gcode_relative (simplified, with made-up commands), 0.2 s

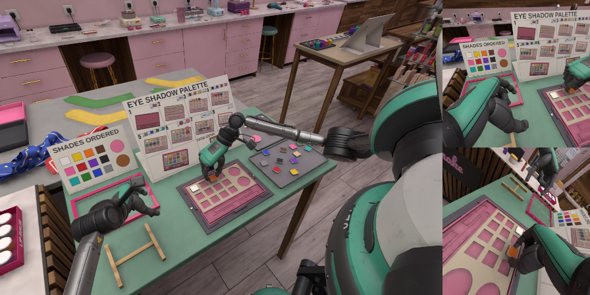R 481 -206 33, 0 0 -100, 40 92 0, 11, tips 15 29 124, 15 65 125, 6 43 67, -10 41 59, -21 41 54. L 539 31 107, -20 -53 -82, -94 35 0, 45, tips 15 -6 124, 15 -87 126, 6 -44 74, -10 -40 66, -22 -39 59. Base. Camera 171 262 658, 39 -65 -66, -85 -53 3

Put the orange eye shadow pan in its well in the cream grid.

T1 G91 G1 X1.0 Y1.1 Z-2.0 A0.0 B0.0 C-0.2 S0.0
